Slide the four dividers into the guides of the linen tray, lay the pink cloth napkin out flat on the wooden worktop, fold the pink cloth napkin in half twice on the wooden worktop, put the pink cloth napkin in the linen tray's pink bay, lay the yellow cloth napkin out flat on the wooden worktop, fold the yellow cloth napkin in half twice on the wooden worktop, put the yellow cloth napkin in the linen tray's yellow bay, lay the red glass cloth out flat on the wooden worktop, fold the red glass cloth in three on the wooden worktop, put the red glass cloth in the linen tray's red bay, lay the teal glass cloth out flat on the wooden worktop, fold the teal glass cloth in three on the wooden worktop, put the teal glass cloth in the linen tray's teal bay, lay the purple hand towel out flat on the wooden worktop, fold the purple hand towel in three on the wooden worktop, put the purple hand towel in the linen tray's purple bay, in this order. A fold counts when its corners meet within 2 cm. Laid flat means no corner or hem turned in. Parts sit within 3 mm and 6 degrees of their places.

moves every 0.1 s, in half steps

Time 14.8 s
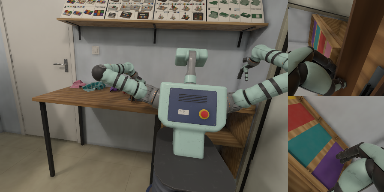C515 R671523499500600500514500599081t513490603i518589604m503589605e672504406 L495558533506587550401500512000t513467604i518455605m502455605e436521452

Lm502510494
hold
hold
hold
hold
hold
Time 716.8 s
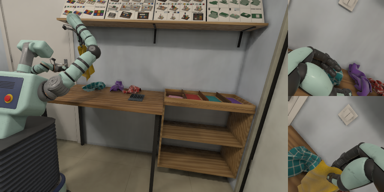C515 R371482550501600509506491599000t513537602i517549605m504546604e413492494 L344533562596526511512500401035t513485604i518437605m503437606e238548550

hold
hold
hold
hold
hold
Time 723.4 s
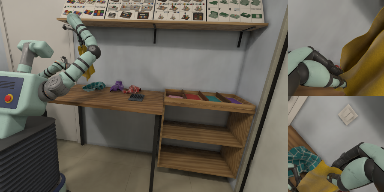C515 R371482551501600509506491599000t513537602i517549605m504546604e413492494 L373526556595514473472500404000t512466606i518456606m503459606e262559552

Lt503472488i498519491
hold
Lt503473489
Lt503473489
hold
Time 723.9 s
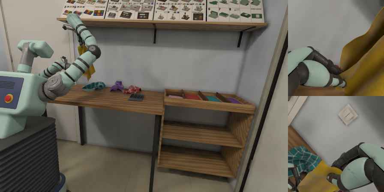C515 R371482551501600509506491599000t513537602i517549605m504546604e413492494 L373526556595514473472500404000t512465606i518455606m503462605e262559552

R500498498 L494494499502500502500
R503502496500500504500 L482488498503500508500
R507506495501502508500 L468482500504502514500
R511510495501502512500 L458478501506502519500
R513512494500502514500 L452474502509504523500
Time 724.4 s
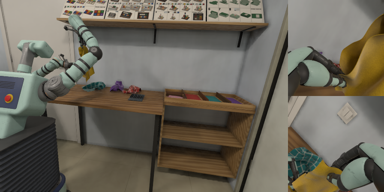C515 R373484550495599509507491599000t513537602i517549605m504546604e417495493 L366523557593524473472500404000t512465606i518455606m503462605e256551553

R513514494500502516500 L452470500509504525500
R511516495502502516500 L450466500509504527500
R507514493502502516500 L454466502507502527500
R503514494502500514500 L458466501507502527500
R500514496502500514500 L462466499509502527500
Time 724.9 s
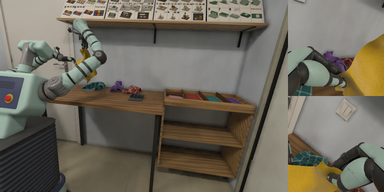C515 R376489549481598511510491599000t513537602i517549605m504546604e424501490 L354516557583548473469500405000t512465606i518456606m503463605e246534551

R496514498502502514500 L466466498509500527500
R494514499500502514500 L468464498509500527500
R496514497500502514500 L469464498509500527500
R496514497502502514500 L471464495509500525500
R494514497502500514500 L471464495509500525500
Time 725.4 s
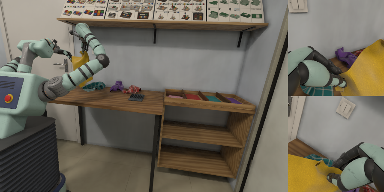C515 R374494549468594512513491599000t513538602i517549605m504546604e429506489 L345508557569569478468501405000t512466606i518456606m503463604e245519546

R490514497502500514500 L469464498509500527500
R488516499502502514500 L468462498509500527500
R482518500500502516500 L469462496507498527500
R476516499498500518500 L469460496507496527500
R472518499498498520500 L471456495509494525500
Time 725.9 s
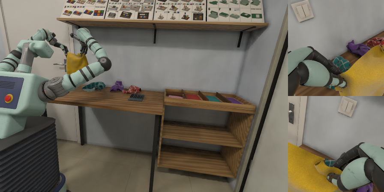C515 R370499550455588513515493599000t513538602i517550605m504546604e433510487 L336499557549586484469500405000t513466606i518456606m503463604e247505540

R466520500499498522500 L471454495509494525500
R464520500499498522500 L469454496507494527500
R462520503499500522500 L471454495507494527500
R464520502497500523500 L475456495509496525500
R468518502496498521500 L475458495509496523500
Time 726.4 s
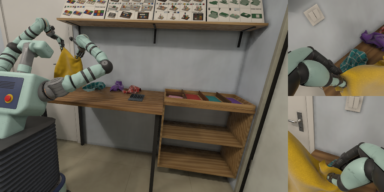C515 R361505551439578512515497599000t514538602i517549605m504546604e435515487 L329488557529595492474500403000t513466606i518456606m503463604e252492530

R472514501498498516500 L477466495506496519500
R478508499499500512500 L483474496504496514500
R488502497501500506500 L490486497
Rm500497499 L496494497502500502500
hold
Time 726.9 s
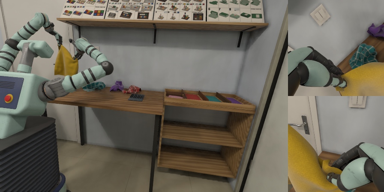C515 R355508551430571510515500599000t514538602i517550605m503546604e436516488 L324482557516599496476500403000t513466606i518456606m503464604e255488526

hold
hold
hold
R496498500 L496496498
hold
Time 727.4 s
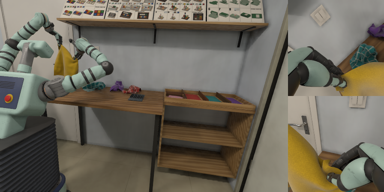C515 R355508551430571510515500599000t514538602i517549605m503545604e435516488 L324482557516599497476501403000t513466606i518456606m503464604e255487526

L496498497
R498496498
hold
L498496498
hold
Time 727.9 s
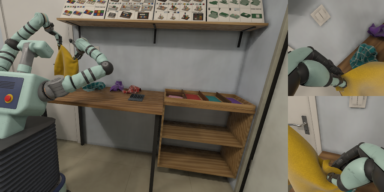C515 R355508551430571510515500599000t514538602i517549605m503545604e435516488 L324482556516599497476501403000t513466606i518456606m503464604e255488526

hold
R498498496t500508497i500492497
Rt500501500i501496499m500501500
R500502496t499489502i501504500m500508501
R503506496500500502500t499490502i500502501m500506501
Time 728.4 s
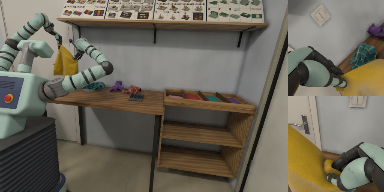C515 R355509551430571510515500599001t514535603i518549605m503548604e436517488 L324482557516599497476501403000t513466606i518456606m503464604e255488526

R514512496501500508500t498484502i500509501m500510501
R522518495502500516500t499494501i500502501m500503501
R524528495505502522500t500492500i500506500m500506500
R522538497505504526500t500492500i500508500m500508500
R514546498505504526500
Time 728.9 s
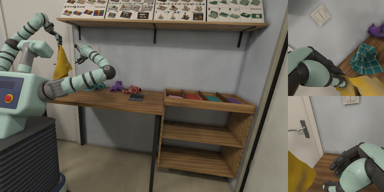C515 R360516551420558513516500599026t513520605i518559606m503558605e442523477 L324482557516599497476501403000t513466606i518456606m503464604e255488526

R506550501505506526500
R500550504505508526500
R500548504505508526500
R500542500503506522500
R498534498502502516500
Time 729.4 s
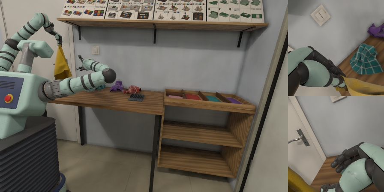C515 R362528552410539521522500598035t512516605i518563606m503563605e444526465 L324482557516599497476501403000t513466606i518456606m503464604e255488526

R496518498
R498504498500502502500
hold
hold
hold
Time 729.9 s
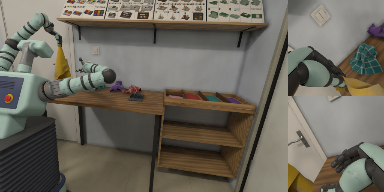C515 R361532552409534522523500597035t512516605i518563606m503563605e445526464 L324482557516599497476501403000t513466606i518456606m503464604e255488526

hold
hold
hold
hold
hold
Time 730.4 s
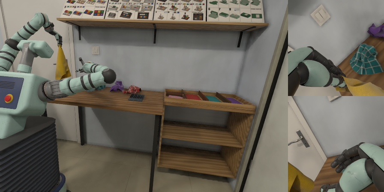C515 R361532552409534522523500597035t512516605i518563606m503563605e445526464 L324482557516599497476501403000t513466606i518456606m503464604e255488526

hold
hold
hold
hold
hold
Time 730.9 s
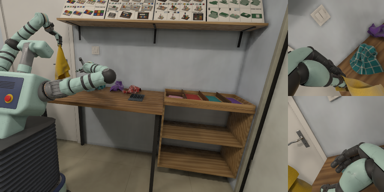C515 R361532552409534522523500597035t512516605i518563606m503563605e445526464 L324482557516599497476501403000t513466606i518456606m503464604e255488526

hold
hold
hold
hold
hold
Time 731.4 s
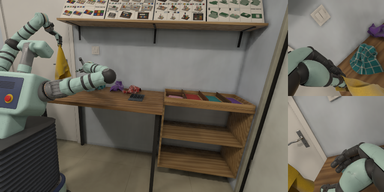C515 R361532552409534522523500597035t512516605i518563606m503563605e445526464 L324482557516599497476501403000t513466606i518456606m503464604e255488526

hold
hold
hold
hold
hold
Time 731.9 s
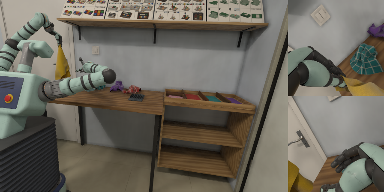C515 R361532552409534522523500597035t512516605i518563606m503563605e445526464 L324482557516599497476501403000t513466606i518456606m503464604e255488526

hold
hold
hold
hold
hold
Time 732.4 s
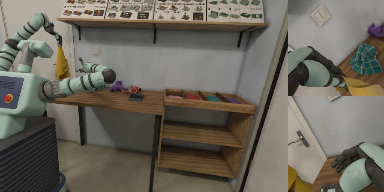C515 R361532552409534522523500597035t512516605i518563606m503563605e445526464 L324482557516599497476501403000t513466606i518456606m503464604e255488526

hold
hold
hold
hold
hold
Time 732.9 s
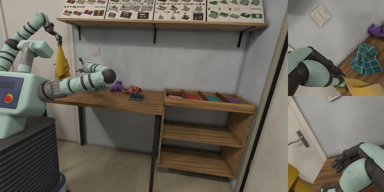C515 R361532552409534522523500597035t512516605i518563606m503563605e445526464 L324482557516599497476501403000t513466606i518456606m503464604e255488526

hold
hold
hold
hold
hold
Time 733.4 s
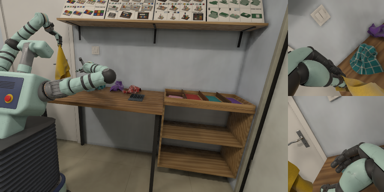C515 R361532552409534522523500597035t512516605i518563606m503563605e445526464 L324482557516599497476501403000t513466606i518456606m503464604e255488526

hold
hold
hold
hold
hold
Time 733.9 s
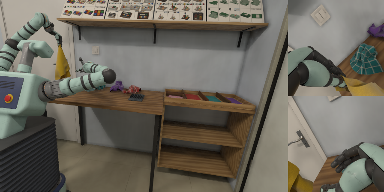C515 R361532552409534522523500597035t512516605i518563606m503563605e445526464 L324482557516599497476501403000t513466606i518456606m503464604e255488526

hold
hold
hold
hold
hold
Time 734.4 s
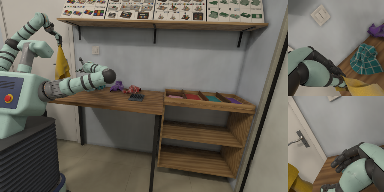C515 R361532552409534522523500597035t512516605i518563606m503563605e445526464 L324482557516599497476501403000t513466606i518456606m503464604e255488526

hold
hold
hold
hold
hold
hold
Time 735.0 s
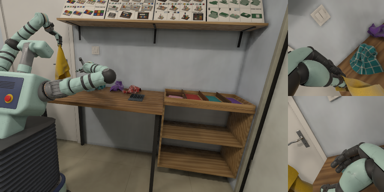C515 R361532552409534522523500597035t512516605i518563606m503563605e445526464 L324482557516599497476501403000t513466606i518456606m503464604e255488526

hold
hold
hold
hold
hold
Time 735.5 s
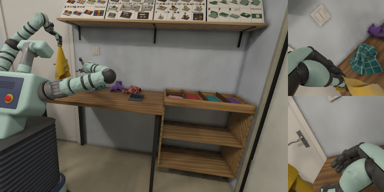C515 R361532552409534522523500597035t512516605i518563606m503563605e445526464 L324482557516599497476501403000t513466606i518456606m503464604e255488526

hold
hold
hold
hold
hold
hold
